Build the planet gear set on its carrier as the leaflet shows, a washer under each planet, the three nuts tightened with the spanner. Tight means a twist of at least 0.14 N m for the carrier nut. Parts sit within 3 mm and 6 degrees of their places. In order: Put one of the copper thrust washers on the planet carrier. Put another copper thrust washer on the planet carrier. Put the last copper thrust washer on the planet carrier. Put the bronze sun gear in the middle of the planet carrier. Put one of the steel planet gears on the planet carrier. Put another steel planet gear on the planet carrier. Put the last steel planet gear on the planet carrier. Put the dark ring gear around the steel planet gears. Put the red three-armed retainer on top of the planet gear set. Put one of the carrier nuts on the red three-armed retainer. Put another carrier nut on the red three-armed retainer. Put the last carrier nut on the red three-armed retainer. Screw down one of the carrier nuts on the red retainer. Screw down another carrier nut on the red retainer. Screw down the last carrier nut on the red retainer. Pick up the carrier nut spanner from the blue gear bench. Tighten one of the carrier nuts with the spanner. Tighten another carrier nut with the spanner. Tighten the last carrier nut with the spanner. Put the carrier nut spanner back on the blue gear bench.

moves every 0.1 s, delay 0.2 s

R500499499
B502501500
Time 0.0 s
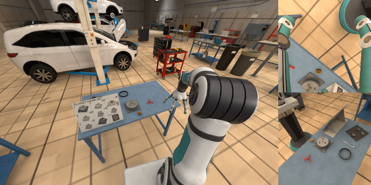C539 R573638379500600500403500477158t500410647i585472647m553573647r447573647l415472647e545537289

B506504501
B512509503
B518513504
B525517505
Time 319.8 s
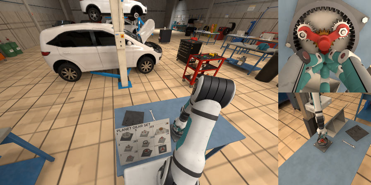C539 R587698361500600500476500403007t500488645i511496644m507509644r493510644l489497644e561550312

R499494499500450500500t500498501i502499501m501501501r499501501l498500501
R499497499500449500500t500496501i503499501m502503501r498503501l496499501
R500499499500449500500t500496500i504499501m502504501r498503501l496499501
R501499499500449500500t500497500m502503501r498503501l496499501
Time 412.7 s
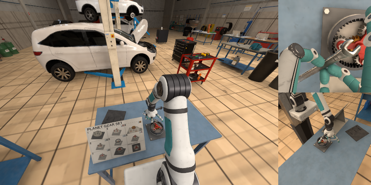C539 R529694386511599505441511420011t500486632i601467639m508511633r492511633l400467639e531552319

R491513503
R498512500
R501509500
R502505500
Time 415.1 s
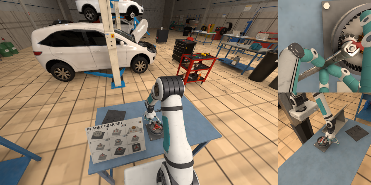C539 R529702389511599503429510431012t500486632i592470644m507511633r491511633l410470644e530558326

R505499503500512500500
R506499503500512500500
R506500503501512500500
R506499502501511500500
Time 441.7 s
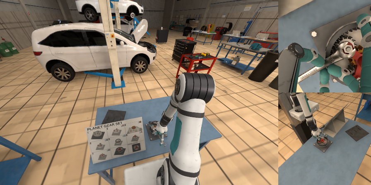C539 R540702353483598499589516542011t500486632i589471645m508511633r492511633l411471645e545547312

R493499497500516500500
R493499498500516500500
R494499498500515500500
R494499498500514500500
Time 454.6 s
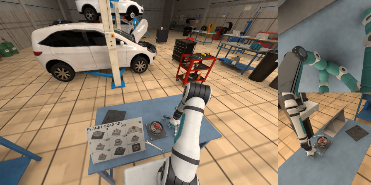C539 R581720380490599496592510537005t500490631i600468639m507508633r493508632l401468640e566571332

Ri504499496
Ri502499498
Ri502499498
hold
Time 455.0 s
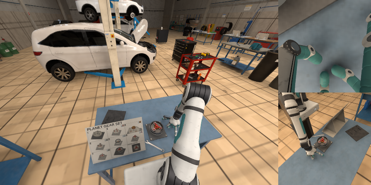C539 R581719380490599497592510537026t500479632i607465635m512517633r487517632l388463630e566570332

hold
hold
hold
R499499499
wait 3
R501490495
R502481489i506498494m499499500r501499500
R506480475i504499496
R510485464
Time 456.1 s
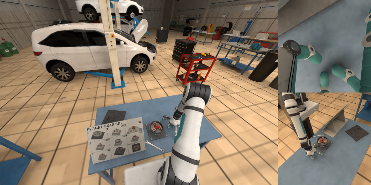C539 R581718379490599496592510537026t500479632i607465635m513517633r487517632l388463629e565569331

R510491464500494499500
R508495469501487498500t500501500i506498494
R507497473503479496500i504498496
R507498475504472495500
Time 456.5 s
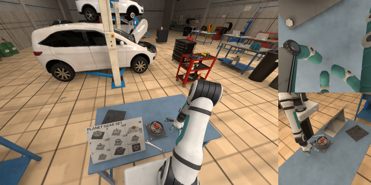C539 R585712367491600497591510540025t500479632i607466635m512516633r488516632l388463629e567561323

R506498476504469494500i504499496
R506498476504470495500
R505498480503475496500
R504499486503482497500
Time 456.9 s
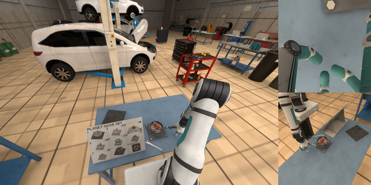C539 R588711355499600501565500576024t500480632i607465634m512516633r488516632l388463629e567555316

R502500493501491498500
hold
R499499499500500500500
hold
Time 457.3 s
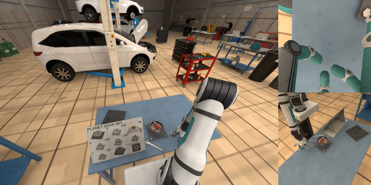C539 R590711350502600504546495589024t500480632i607465634m512516633r488516632l388463629e567554314

R500499499
B500501500
B499507500
B496517500
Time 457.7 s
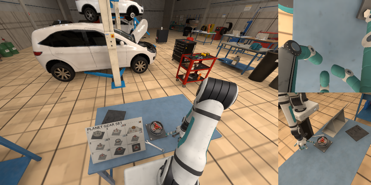C539 R590711350502600505546495588024t500480632i607465634m512516633r488516632l388463629e567554314

B493529500
B491540500
B489548501
B488552501
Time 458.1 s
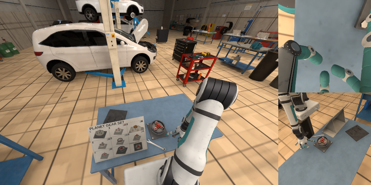C539 R589711349502600504546495588024t500480632i607465634m512516633r488516632l388463629e566554313

B488552500
B489550500
B490544500
B492536500
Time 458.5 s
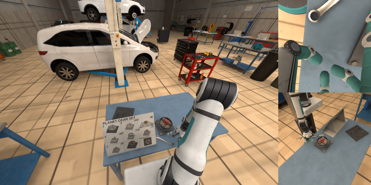C539 R590710350502600504546495588024t500480632i607465634m512516633r488516632l388463629e568554314

B494526500
B496514500
R502501500500500500500
hold
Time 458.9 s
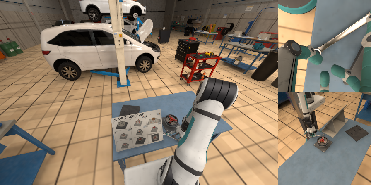C539 R590710350503600505546495588024t500480632i607465634m512516633r488516632l388463629e569554314

R501500500
hold
hold
hold
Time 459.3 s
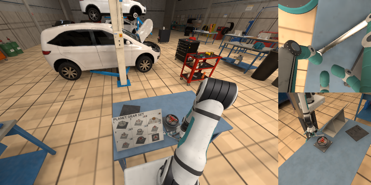C539 R589711350502600504546495588024t500480632i607465634m512516633r488516632l388463629e567554314

hold
hold
R496506499501501501500
R492512499501501502500
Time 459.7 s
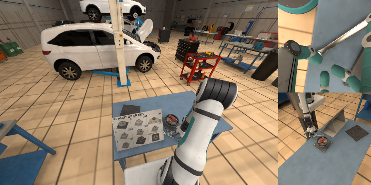C539 R590711350503600505546495588024t500480632i607465634m512516633r488516632l388463629e567554314

R492515499501501502500
R493513500501501502500
R495511499
R497509499
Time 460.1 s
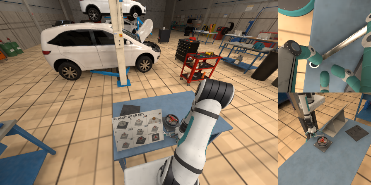C539 R587716350500600506548495588024t500480632i607465634m512516633r488516632l388463629e569557317

R498508499
R499506499501500500500
R499503499
hold
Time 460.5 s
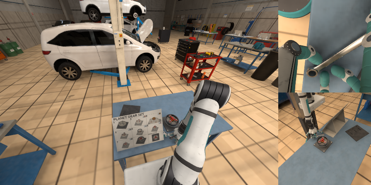C539 R585720350499600506548495588024t500480632i607465634m512516633r488516632l388463629e570560320

hold
Rt500501500i506498495m499499500r501499500
Rt500505500m497496500r503496500
Rm497496500
Rt500505500m497496500r503496500
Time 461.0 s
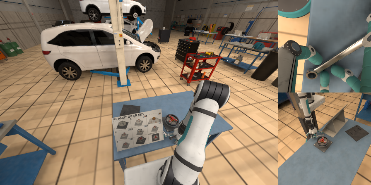C539 R585721350499600507548495587022t500481632i609465633m511516633r489516632l388463629e570561321

Rt500505500m497496500r503496500
Rt500505500m497496500r503496500
Rt500500499m499499499r500499499
Rt500502497i500500499m499498497r501498497l502501502
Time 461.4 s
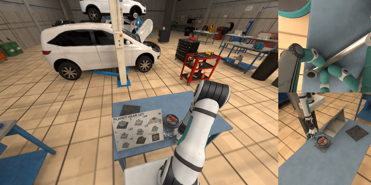C539 R585721350499600507548494587011t500487633i611464631m508511634r492511633l388463629e570560320

R500500499t500503497i498500502m499497496l505502505
R500495499499500499500i497501503r501497498l506502505
R501491500498499497500i498501502l505502504
R505492502499495497500i498501502m498496498l503501503
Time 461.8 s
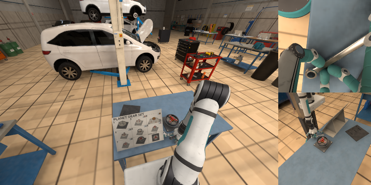C539 R585721350500600506548495587011t500487632i609465633m508511633r492511632l390464632e570561320

R509494504500490499500i498501502r501498499l505502504
R513496505500487500500t500504497i497501502m498496498l505502504
R515497506500486500500t500505497i497501503m498496497r502498499
R516498506500485500500t500506496i497501502r502497498l504501503
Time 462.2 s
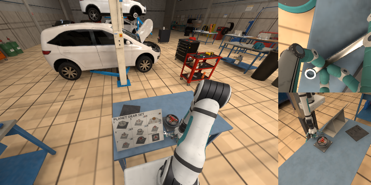C539 R589718352502600505536495593010t500487632i606466636m507510633r492510632l397467638e570559319

R517498507500485499500i494502504m498495496l504501503
R518499507500485499500
R519499507500485500500t500506495i493502504
R519499508500485500500i494502504l500500499
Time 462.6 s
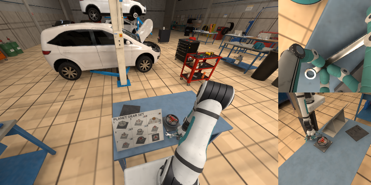C539 R597717355501600505514495599009t500487633i600468639m507510632r493510631l401468641e573561319

R519499508500486500500i494502503l499500499
R518500508500486500500i495501503r501497499l501500500
R517500507500486500500l505501503
R513502506500491500500i497501501
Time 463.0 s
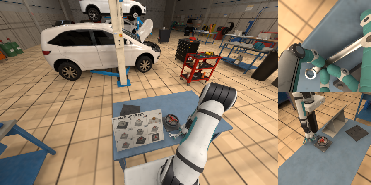C539 R604717358500600505494495600009t500487633i593470643m507510632r493510631l402468641e576563319

R509505504
R506506503
R504507501t500505496m499496498r501498499
R502507500501500500500t500502499i497501502m500499500r500499500l501501500
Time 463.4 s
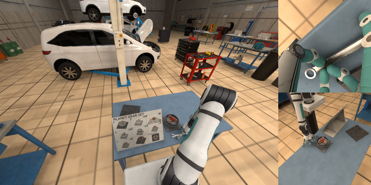C539 R609719361499600505483495599009t500487633i594470643m507510632r493510632l406468643e580567320

R501506500t500499500i498500502m500501500r500500499l500501500
Ri497501502r500501500
Rt500499500i495501503m501501500r499501500l501501501
Rt500498500m501501500r499501500l501501501
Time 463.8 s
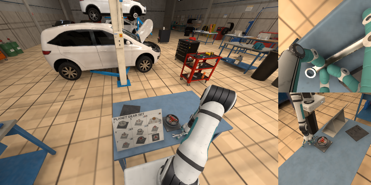C539 R610719362500600504483496599010t500486633i598469641m507511632r492510632l404467642e581567321

Rt500497500m502503500r498503500
Rt500494500i500499500m504505500r496505500l497500498
Ri507497495l494500497
Ri510496493l493500495
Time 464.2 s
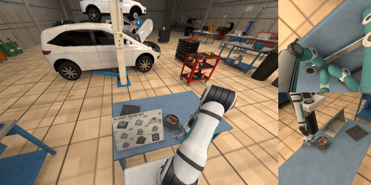C539 R610719362500600504483496598015t500484633i598468641m509513632r491512632l403467641e581567321

Ri511496491l491499494
Ri511497490l493498494
R499499499i506498495l488496488
R497493499i504499496l489496489
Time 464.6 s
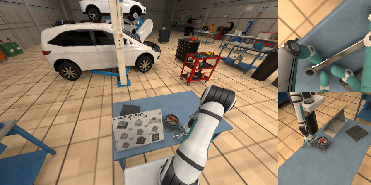C539 R610720362500600505483495598024t500480633i609464633m512516633r488516632l394466635e581568321

R493487498i501500499l495498495
R483489496l499499499
R474495493t500501499l502500502
R470497494t500501500
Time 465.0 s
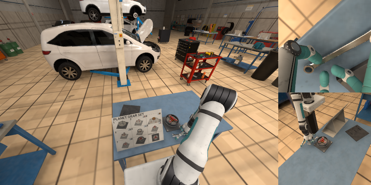C539 R608717361499600505483495598024t500480633i613463629m512516633r488516632l385463627e579566320

R472498495
R479498496
R487499496
R494499497
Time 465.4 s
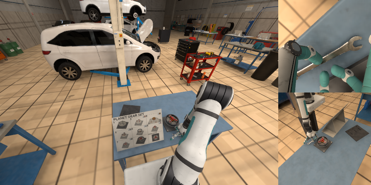C539 R596716359500600505483495598024t500480633i613464629m512516633r488516632l386463629e573562320

R498499499
hold
R500500499
hold
hold
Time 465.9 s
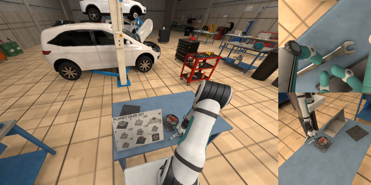C539 R594716359499600505483495598024t500481633i613464629m512516633r488516632l387463629e572561320

R500502499500501500500
R501506499500503501500
R501507500500504501500
R501507500500504501500
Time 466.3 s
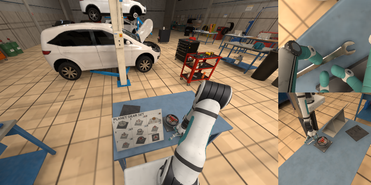C539 R594717359499600505484495599024t500481633i613464629m512516633r488516632l387463629e572561320

R500507499500503501500
R501506499
hold
R500501499
